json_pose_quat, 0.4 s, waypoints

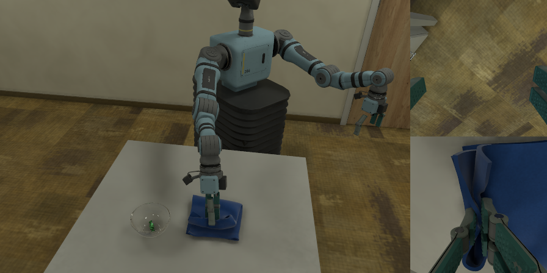R 544 -563 45, 34 -20 -92, -63 67 -38, 5. L 553 212 92, 0 0 -100, 0 100 0, 120. Camera 1122 -1004 834, -68 48 -55, 58 81 0
{"right": {"position": [0.544, -0.563, 0.045], "rotation": [0.125, -0.370, 0.906, -0.160], "gripper": 0.005}, "left": {"position": [0.553, 0.212, 0.092], "rotation": [0.001, 0.000, -1.000, 0.000], "gripper": 0.120}}

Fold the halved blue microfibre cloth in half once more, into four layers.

{"right": {"position": [0.545, -0.564, 0.044], "rotation": [0.125, -0.371, 0.906, -0.163], "gripper": 0.028}}
